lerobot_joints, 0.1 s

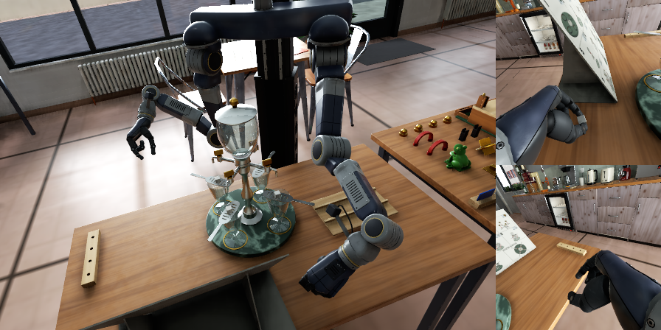R joints 25 4 55 119 54 -104 -3, 317 -397 179, 46 54 -71, 77 -64 1, 16, tips 15 25 124, 15 69 126, 6 43 74, -10 40 66, -22 39 59. L joints 11 52 23 34 28 -84 -52, 615 215 52, -25 -40 -88, -84 54 0, 4, tips 15 -32 125, 16 -59 125, 7 -44 65, -10 -42 58, -22 -41 52. Torso joints 540. Base. Camera 1052 255 765, -75 -27 -61, -27 96 -10
{"right_j1.pos": 25.2, "right_j2.pos": 4.1, "right_j3.pos": 55.4, "right_j4.pos": 119.3, "right_j5.pos": 54.3, "right_j6.pos": -103.7, "right_j7.pos": -2.6, "right_grip.pos": 17, "right_thumb_x.pos": 15.2, "right_thumb_y.pos": 25.1, "right_thumb_z.pos": 124.3, "right_index_x.pos": 15.0, "right_index_y.pos": 68.8, "right_index_z.pos": 125.6, "right_middle_x.pos": 6.1, "right_middle_y.pos": 43.5, "right_middle_z.pos": 74.1, "right_ring_x.pos": -9.8, "right_ring_y.pos": 40.3, "right_ring_z.pos": 66.0, "right_little_x.pos": -21.7, "right_little_y.pos": 39.4, "right_little_z.pos": 59.2, "left_j1.pos": 10.7, "left_j2.pos": 51.9, "left_j3.pos": 23.0, "left_j4.pos": 34.2, "left_j5.pos": 27.6, "left_j6.pos": -84.2, "left_j7.pos": -51.5, "left_grip.pos": 4, "left_thumb_x.pos": 15.2, "left_thumb_y.pos": -32.4, "left_thumb_z.pos": 124.5, "left_index_x.pos": 15.7, "left_index_y.pos": -58.9, "left_index_z.pos": 125.4, "left_middle_x.pos": 6.9, "left_middle_y.pos": -44.4, "left_middle_z.pos": 65.0, "left_ring_x.pos": -9.9, "left_ring_y.pos": -41.8, "left_ring_z.pos": 57.8, "left_little_x.pos": -21.8, "left_little_y.pos": -41.4, "left_little_z.pos": 52.3, "t1.pos": 540.4, "forward.pos": 0.0, "left.pos": 0.0, "turn_left.pos": 0.0}

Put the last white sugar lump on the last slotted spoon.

{"right_j1.pos": 25.2, "right_j2.pos": 4.1, "right_j3.pos": 55.4, "right_j4.pos": 119.3, "right_j5.pos": 54.3, "right_j6.pos": -103.7, "right_j7.pos": -2.6, "right_grip.pos": 16, "right_thumb_x.pos": 15.2, "right_thumb_y.pos": 24.5, "right_thumb_z.pos": 124.5, "right_index_x.pos": 15.0, "right_index_y.pos": 68.6, "right_index_z.pos": 125.6, "right_middle_x.pos": 5.8, "right_middle_y.pos": 43.2, "right_middle_z.pos": 73.8, "right_ring_x.pos": -9.8, "right_ring_y.pos": 40.3, "right_ring_z.pos": 66.1, "right_little_x.pos": -21.3, "right_little_y.pos": 39.5, "right_little_z.pos": 58.8, "left_j1.pos": 10.1, "left_j2.pos": 46.8, "left_j3.pos": 24.1, "left_j4.pos": 48.7, "left_j5.pos": 28.0, "left_j6.pos": -90.6, "left_j7.pos": -45.7, "left_grip.pos": 0, "left_thumb_x.pos": 15.2, "left_thumb_y.pos": -40.4, "left_thumb_z.pos": 122.5, "left_index_x.pos": 16.6, "left_index_y.pos": -51.1, "left_index_z.pos": 122.8, "left_middle_x.pos": 6.8, "left_middle_y.pos": -44.3, "left_middle_z.pos": 65.0, "left_ring_x.pos": -9.9, "left_ring_y.pos": -42.0, "left_ring_z.pos": 57.7, "left_little_x.pos": -21.5, "left_little_y.pos": -41.5, "left_little_z.pos": 52.1, "t1.pos": 540.4, "forward.pos": 0.1, "left.pos": 0.1, "turn_left.pos": 0.0}
